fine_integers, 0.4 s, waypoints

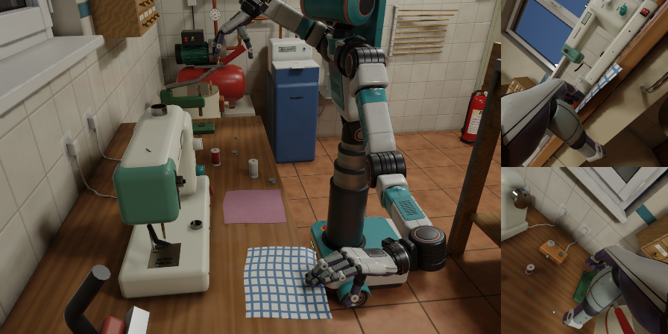R 471 90 322, 0 0 -100, 100 0 0, 93, tips 15 -10 122, 21 103 119, 4 105 123, -13 105 119, -28 101 98. L 321 787 -18, 67 22 -71, -74 5 -68, 93, tips 15 10 122, 21 -101 120, 4 -105 122, -13 -106 119, -28 -102 98. Camera 518 1350 574, -7 -88 -46, -100 9 -3
47066,9044,32178,-22214,-22205,22,9310,1482,-971,12204,2128,10338,11906,393,10506,12291,-1256,10536,11947,-2838,10149,9843,32098,78709,-1789,-17354,16748,-4642,9310,1499,1007,12194,2122,-10051,11965,380,-10496,12247,-1255,-10561,11937,-2837,-10150,9842

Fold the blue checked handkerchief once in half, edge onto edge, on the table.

47065,8988,32187,-22214,-22203,9,9310,1481,-970,12205,2128,10337,11907,393,10506,12291,-1256,10535,11947,-2838,10148,9843,33406,78167,270,-16366,14980,-6593,9310,1498,967,12203,2122,-10351,11865,381,-10485,12326,-1256,-10561,11937,-2838,-10150,9843
